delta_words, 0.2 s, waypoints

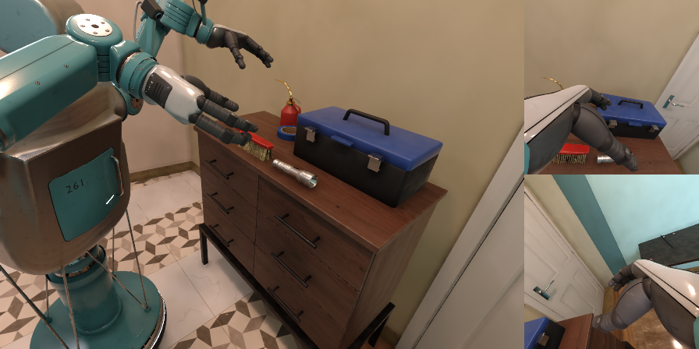R -29 146 412, 81 42 41, 38 15 -91, 62, tips 15 8 124, 21 85 126, 4 85 125. L -10 121 771, 67 55 -49, -59 -1 -81, 96, tips 15 12 123, 21 -106 124, 4 -106 125. Camera 602, 3 52 86, 100 -6 0

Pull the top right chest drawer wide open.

R right 11 down 48 away 21 tipaway 7 cw 3 tipleft 4 close 20t500511500i500489500m500488500 L right 0
